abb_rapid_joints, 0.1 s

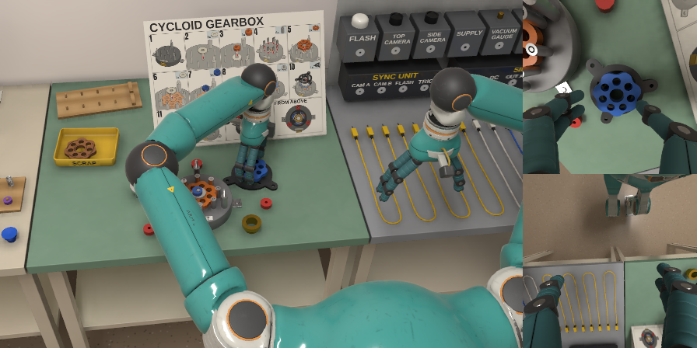R joints 139 66 -47 117 131 -115 7, 346 -136 205, 0 0 -100, 0 100 0, 126, tips 0 -75 146, 12 74 147, -12 74 147. L joints 136 59 -87 81 -72 93 23, 590 148 48, -2 2 -100, 88 -47 -2, 73, tips 0 46 146, 12 -44 147, -12 -44 147. Torso joints 279. Base. Camera -420 301 1081, 68 -12 -72, -13 -99 4
T_ROB_R: MoveAbsJ [138.8,66.4,-47.2,116.9,131.0,-115.3,6.6], vmax, fine, tool0;
T_ROB_R: g_MoveTo 126.1;
T_ROB_R: Set_thumb [0.0,-74.9,145.6];
T_ROB_R: Set_index [11.5,73.6,146.7];
T_ROB_R: Set_middle [-11.5,73.6,146.7];
T_ROB_L: MoveAbsJ [136.4,58.7,-87.5,81.3,-72.2,93.2,23.3], vmax, fine, tool0;
T_ROB_L: g_MoveTo 72.5;
T_ROB_L: Set_thumb [0.0,45.6,145.8];
T_ROB_L: Set_index [11.5,-44.0,147.2];
T_ROB_L: Set_middle [-11.5,-44.1,147.2];
Set_torso [279.3];
Set_base [0.0,0.0,0.0];

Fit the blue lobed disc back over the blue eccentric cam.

T_ROB_L: MoveAbsJ [136.1,58.7,-87.5,81.5,-72.4,92.8,23.4], vmax, fine, tool0;
T_ROB_L: g_MoveTo 91.2;
T_ROB_L: Set_thumb [0.0,55.1,145.5];
T_ROB_L: Set_index [11.5,-53.8,146.8];
T_ROB_L: Set_middle [-11.5,-53.6,146.9];
Set_base [0.1,0.2,0.0];
